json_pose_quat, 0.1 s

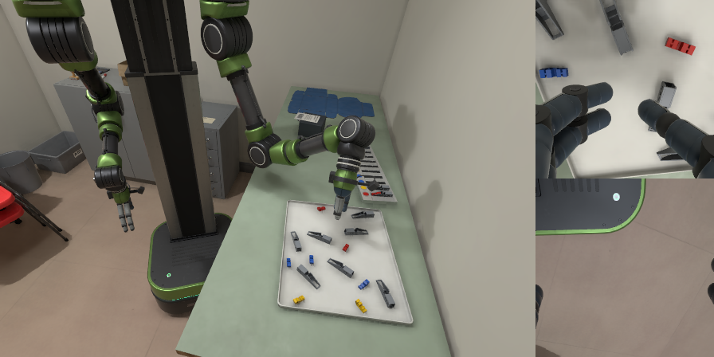R 116 -214 652, 15 3 -99, 98 9 15, 126, tips 0 -75 146, 12 74 147, -12 74 147. L 504 471 914, 0 7 -100, 79 -61 -4, 20, tips 0 19 146, 12 -18 147, -12 -18 147. Base. Camera 1002 104 1476, -76 22 -62, 25 97 3
{"right": {"position": [0.116, -0.214, 0.652], "rotation": [0.043, 0.672, 0.736, 0.062], "gripper": 0.126, "thumb": [0.000, -0.075, 0.146], "index": [0.012, 0.074, 0.147], "middle": [-0.012, 0.074, 0.147]}, "left": {"position": [0.504, 0.471, 0.914], "rotation": [0.032, -0.896, -0.442, -0.015], "gripper": 0.020, "thumb": [0.000, 0.019, 0.146], "index": [0.012, -0.018, 0.147], "middle": [-0.012, -0.018, 0.147]}, "base": [0.000, 0.000, 0.000]}

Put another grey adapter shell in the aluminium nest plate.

{"right": {"position": [0.117, -0.214, 0.652], "rotation": [0.044, 0.672, 0.736, 0.062]}, "left": {"position": [0.526, 0.427, 0.881], "rotation": [0.024, -0.915, -0.403, 0.010], "thumb": [0.000, 0.020, 0.146]}}
